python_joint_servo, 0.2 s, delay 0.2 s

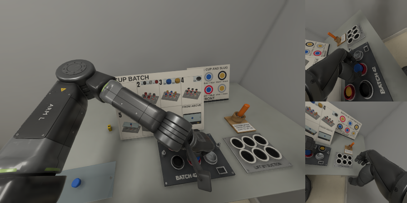R joints 145 78 -74 129 -72 108 -125, 300 -303 303, 0 0 -100, 100 0 0, 60, tips 15 10 124, 21 85 126, 4 85 125, -12 85 122, -27 83 111. L joints 114 21 -101 129 64 -56 63, 344 -66 58, 0 0 -100, -56 83 0, 15, tips 15 -26 124, 15 -66 126, 7 -45 63, -10 -43 56, -22 -42 51. Torso joints 190. Base. Camera 155 25 462, 72 25 -65, 29 -96 -5
right.servo_j([2.533, 1.353, -1.284, 2.253, -1.249, 1.889, -2.185])
right.gripper.move(0.060)
right.move_thumb(0.015, 0.010, 0.124)
right.move_index(0.021, 0.085, 0.126)
right.move_middle(0.004, 0.085, 0.125)
right.move_ring(-0.012, 0.085, 0.122)
right.move_little(-0.027, 0.083, 0.111)
left.servo_j([1.985, 0.363, -1.765, 2.243, 1.115, -0.970, 1.106])
left.gripper.move(0.015)
left.move_thumb(0.015, -0.026, 0.124)
left.move_index(0.015, -0.066, 0.126)
left.move_middle(0.007, -0.045, 0.063)
left.move_ring(-0.010, -0.043, 0.056)
left.move_little(-0.022, -0.042, 0.051)
torso.move(0.190)
base.move(0.000, 0.000, 0.000)

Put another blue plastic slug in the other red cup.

right.move_thumb(0.015, 0.009, 0.124)
right.move_index(0.021, 0.084, 0.126)
right.move_little(-0.028, 0.087, 0.109)
left.servo_j([1.969, 0.358, -1.775, 2.235, 1.093, -0.967, 1.108])
left.gripper.move(0.000)
left.move_thumb(0.016, -0.037, 0.122)
left.move_index(0.017, -0.054, 0.123)
left.move_ring(-0.010, -0.042, 0.056)
